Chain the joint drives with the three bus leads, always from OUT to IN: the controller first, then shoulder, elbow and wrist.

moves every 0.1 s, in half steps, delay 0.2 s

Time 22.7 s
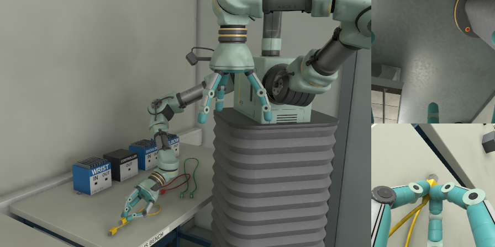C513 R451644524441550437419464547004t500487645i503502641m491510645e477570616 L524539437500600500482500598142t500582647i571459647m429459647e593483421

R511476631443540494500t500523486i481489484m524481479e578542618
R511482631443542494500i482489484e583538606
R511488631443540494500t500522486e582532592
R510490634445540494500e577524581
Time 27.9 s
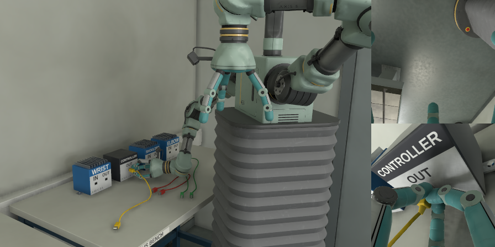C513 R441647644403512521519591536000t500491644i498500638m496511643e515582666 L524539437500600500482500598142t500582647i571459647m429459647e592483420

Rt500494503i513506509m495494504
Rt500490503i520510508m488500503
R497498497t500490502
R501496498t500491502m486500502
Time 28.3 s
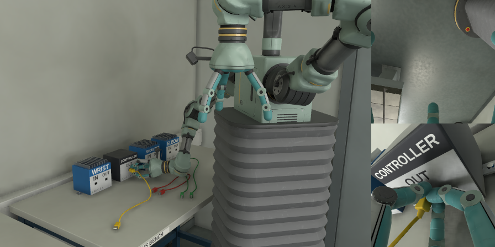C513 R440648644403512521519592535000t500488645i500500640m496511645e515582666 L524539437500600500482500598142t500582647i571459647m429459647e592483421

R504494501t500493501i509506503m488498502
R512494505t500498501i509506504m492498501
R520494507t500501500i509506504m495498500
R531494508i509505504m498498500
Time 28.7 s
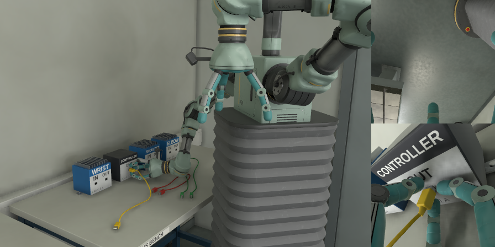C513 R440648643403512521519592535023t500478647i513507644m481511647e515582666 L524539437500600500482500598142t500582647i571459647m429459647e592483420

R546492511
R561490511i502501502m502499500e520492520
R580484514i497498499m503499499e528488528
R590472514m504500500e533482533
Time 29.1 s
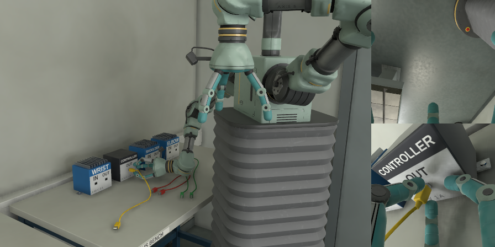C513 R446647645403512521519592535030t500479647i521513648m478510647e517581668 L524539437500600500482500598142t500582647i571459647m429459647e593483420

R588450512
R570426509i498499499
R549412504
R532412502
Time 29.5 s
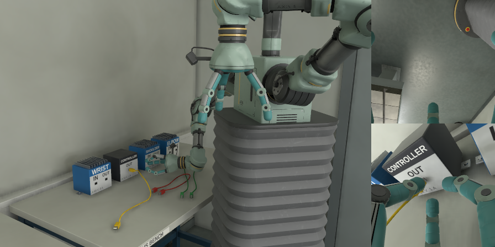C513 R460641647403513521520592535026t500480647i518511647m482510647e523578674 L524539437500600500482500598142t500582647i571459647m429459647e592483421

R519422501
R510436499
R506452500
R504468499
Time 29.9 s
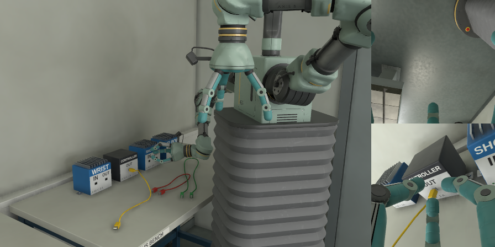C513 R466628647403513521520592535025t500480647i517510646m482510647e528569681 L524539437500600500482500598142t500582647i571459647m429459647e592483420

R504482501
hold
hold
hold
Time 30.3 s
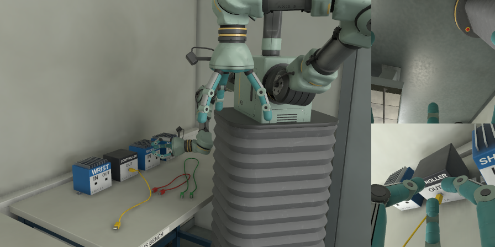C513 R466622647403512521519592535025t500480647i517510646m482510647e529565683 L524539437500600500482500598142t500582647i571459647m429459647e592483420

hold
hold
R502498499
R501498498
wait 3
R511510501501498498500
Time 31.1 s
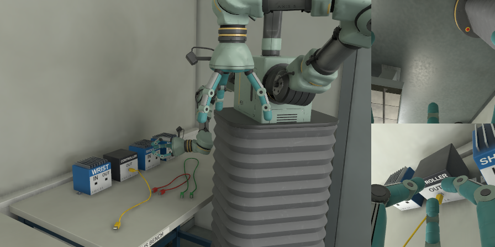C513 R466622647403512521519592535025t500480647i517510646m482510647e529565683 L524539437500600500482500598142t500582647i571459647m429459647e592483420

R519526501500496494500
R515554500501494489500
R502580499501492487500e485528481
R474598496501492487500e471542468
R451600494501494489500e461546461
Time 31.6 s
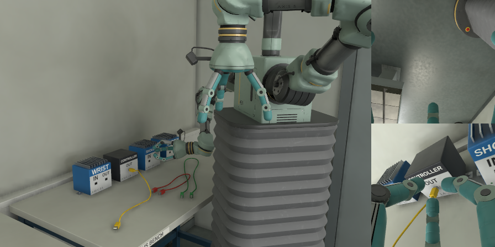C513 R468628647403516519522591536025t500480647i517510646m482509647e529566683 L524539437500600500482500598142t500582647i571459647m429459647e592483420

R429578488500496492500
R420552486
R421526483
R430514485
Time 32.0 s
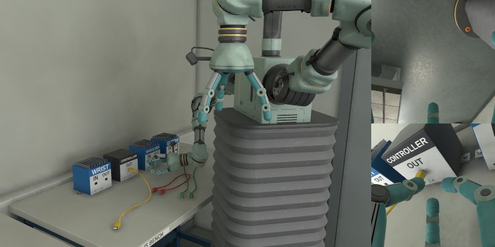C513 R459645645403521515525589538025t500480647i517510646m482510647e524574677 L524539437500600500482500598142t500582647i571459647m429459647e592483421

R445508485
R456506491
R467502492
R476500496
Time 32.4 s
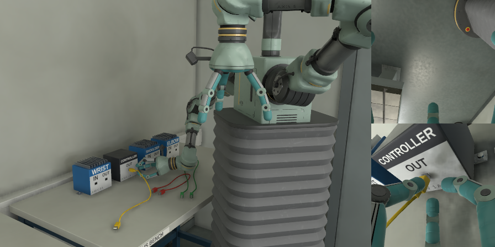C513 R447648643404522515526589537025t500480647i517510646m482510647e518577672 L524539437500600500482500598142t500582647i571459647m429459647e593483421

R487500497
hold
R500498500
hold
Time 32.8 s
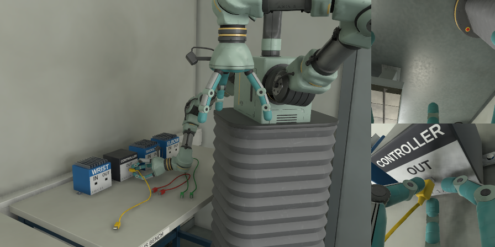C513 R443648642404522515526589537025t500480647i517510646m482510647e516578670 L524539437500600500482500598142t500582647i571459647m429459647e593483421

hold
R501496498503500505500t500505500i496498500m506498499
R500494494507500511500
R500494492t500505500i496497500m505497500
Rt500505500i496497500m500499500
Rt500500499i496497500m499499500
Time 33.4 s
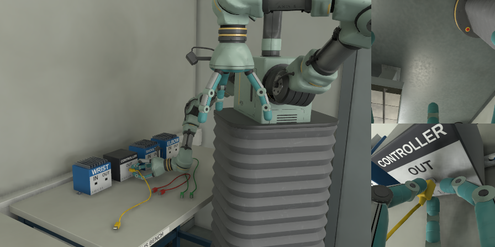C513 R443648641403520516524589539018t500483647i515509647m486509647e516579669 L524539437500600500482500598142t500582647i571459647m429459647e593483421

Rt500499499i496498500
R502498499t500507497i493496496m509493495
Rt500518492i483490488m521486487
Rt500518491i482490486m522486485
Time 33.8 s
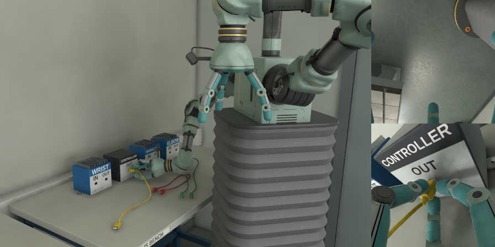C513 R443648641403517516522589540014t500485646i511506647m486510647e516580669 L524539437500600500482500598142t500582647i571459647m429459647e593483421

Rt500514493i491495494m518486488
Rt500516491i489493492m520484485
Rt500519489i486492489m523482482
R499498502
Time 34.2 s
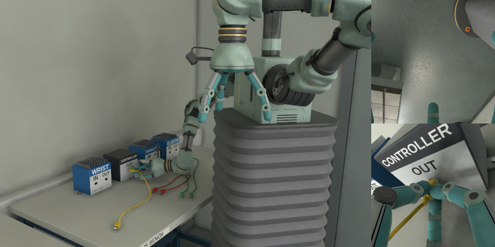C513 R443648641403517516522589540005t500488646i504502642m489510646e516580668 L524539437500600500482500598142t500582647i571459647m429459647e593483421

R493498506
R489498507m523481482
R486498510t500521487i483491487m525479479e488494495
R482498511t500525484i480489483m529477474
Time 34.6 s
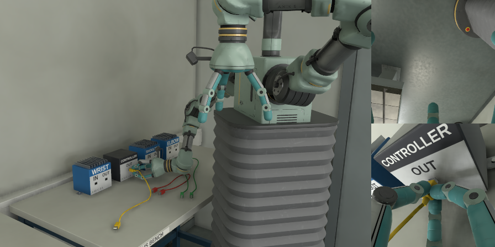C513 R443648641403517516522589540004t500488646i504502642m489510646e516580668 L524539437500600500482500598142t500582647i571459647m429459647e593483421

Rt500526483i478488482m531476472
Ri479488482
hold
hold
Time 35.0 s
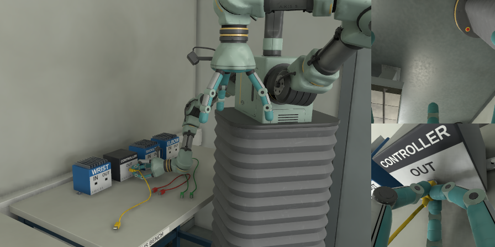C513 R442648642403517516522589540004t500489645i503502641m489509646e515579668 L525539437500600500482500598142t500582647i571459647m429459647e592483420

R484496508
R480496509
R476496512
R473496515i478487480m531479472
R474496513
hold
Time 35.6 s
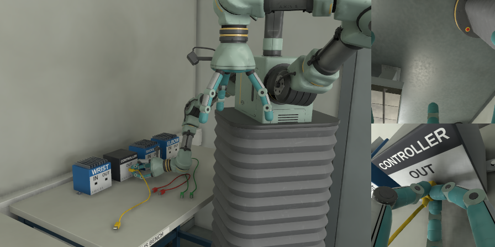C513 R441648642403517516522589540003t500489645i503502641m489510646e515579668 L524539437500600500482500598142t500582647i571459647m429459647e592483420

Rt500523485i482489484m524478477
Rt500519488i483489485m521478479
Rt500492504i512506507m491495503
Rt500496502i507503505m496492500
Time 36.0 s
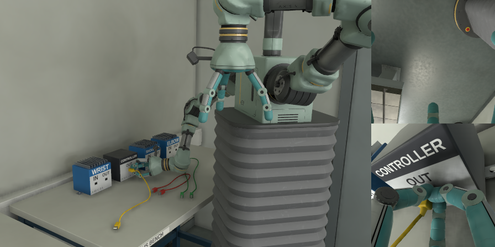C513 R440647644403517516522589540000t500493643i500501639m497512643e515579668 L524539437500600500482500598142t500582647i571459647m429459647e592483421

R491500498m497495500
R499498496t500499501i500501500m498498500
R509498494t500498501i500502499m497500501
R518496489t500497501i501502499m496501501
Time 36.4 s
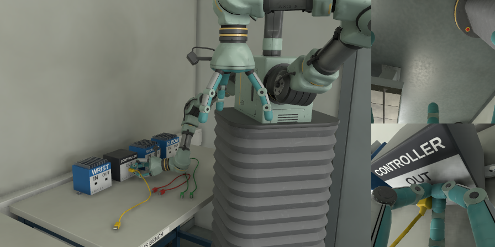C513 R440647644403517516522589540001t500491643i505502642m496511644e515579668 L524539437500600500482500598142t500582647i571459647m429459647e592483421

R525498485t500497500i502503500m494501501
R528498480t500498500
R525500477m496499500
R518500475m497498500
